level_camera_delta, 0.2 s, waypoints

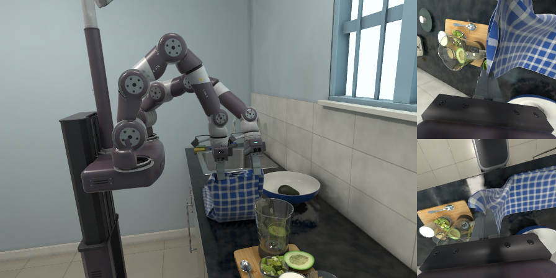R 25 363 901, 0 100 0, -8 0 100, 4. L 164 365 922, 5 90 -43, -13 43 89, 4. Camera 1513, -1 24 97, 100 6 0

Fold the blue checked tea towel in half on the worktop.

R500525494500500499496 L499525494500500500496
